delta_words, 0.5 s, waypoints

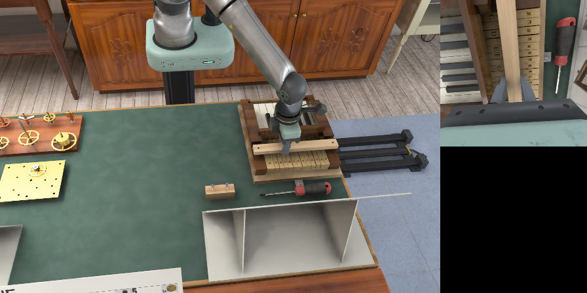R 206 817 696, 8 100 1, 12 0 -99, 27. Base. Camera 891, 2 76 65, 100 -2 0

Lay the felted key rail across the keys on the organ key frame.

R left 1 down 13 away 1 tipaway 0 close 27 B500500500
